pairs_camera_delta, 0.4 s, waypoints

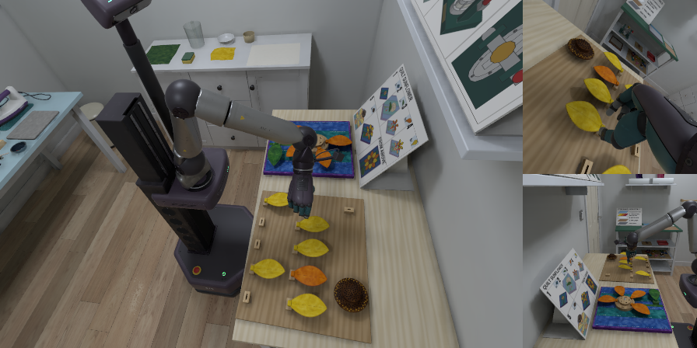R 147 118 881, 13 65 75, -18 76 -62, 12, tips 15 28 124, 16 66 126, 7 43 74, -10 41 66, -22 39 60. Base. Camera 883, -11 -62 -78

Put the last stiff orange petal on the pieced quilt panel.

position x=-55 y=+139 z=-93 rotation rx=-0.1 ry=-0.4 rz=+1.8 grip=+1 thumb thumb_x=+0 thumb_y=+0 thumb_z=+0 index index_x=+0 index_y=+0 index_z=+0 middle middle_x=+0 middle_y=+0 middle_z=+0 ring ring_x=+0 ring_y=+0 ring_z=+0 little little_x=+0 little_y=+0 little_z=-1 | base forward=+0 left=+0 turn_left=+0.0
